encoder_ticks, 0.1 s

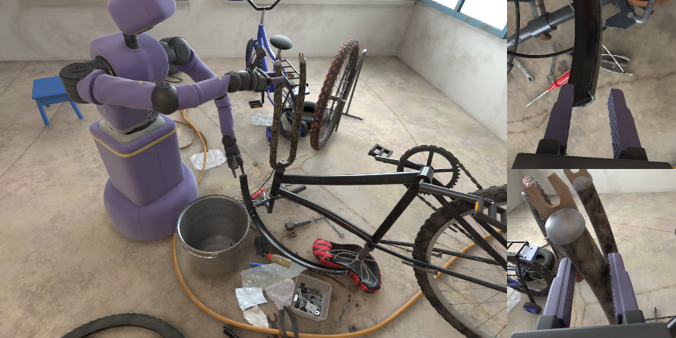R joints 109 -22 -92 62 12 -15 -100, 446 335 730, 36 93 -11, 93 -36 -7, 28. L joints 39 44 -83 58 3 -12 32, 321 281 225, 36 -3 -93, -72 -64 -25, 30. Torso joints 5. Camera 941 -456 1158, -43 59 -68, 79 61 3
3286,1803,999,2751,2182,1879,914,28,2494,2551,1108,2710,2084,1907,2407,30,5

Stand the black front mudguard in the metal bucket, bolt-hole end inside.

3282,1807,1011,2754,2179,1876,918,0,2494,2487,1118,2593,2076,1957,2402,30,5
